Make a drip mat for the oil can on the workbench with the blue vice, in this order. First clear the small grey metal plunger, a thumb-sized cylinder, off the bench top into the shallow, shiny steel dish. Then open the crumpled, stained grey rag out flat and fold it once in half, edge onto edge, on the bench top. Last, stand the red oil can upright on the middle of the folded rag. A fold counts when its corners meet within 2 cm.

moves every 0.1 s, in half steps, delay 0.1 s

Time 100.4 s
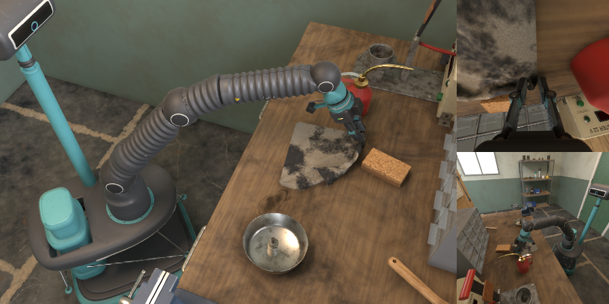C552 R578741455550587497532485593022e457718462

R465442479495494493500
R456442466491490498500
R442446448486486506500
R437462433484480515500
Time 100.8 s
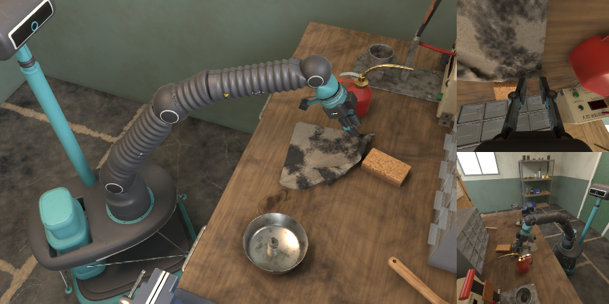C552 R572730451553584496528487595028e450713461

R436474421480476519500
R436480416478472521500
R442492412478466521500
R448500408478462521500
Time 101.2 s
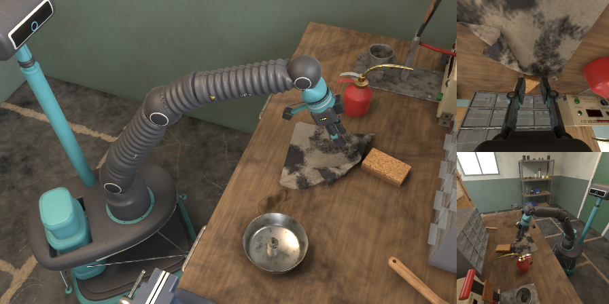C552 R559724435544589492512502599028e446711456

R457508410478462518500
R464512417481464515500
R473510438486472512500
R482508457489482509500
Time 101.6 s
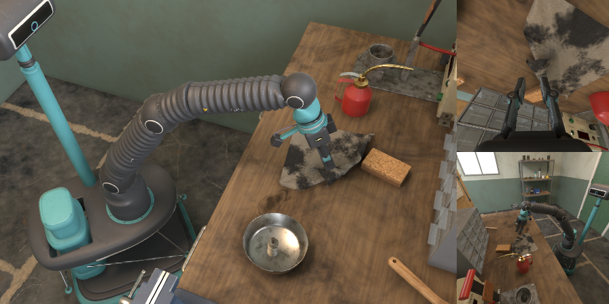C552 R549725417535593490484517597028e445711449

R492504479
R498500493499498501500
hold
R500500500
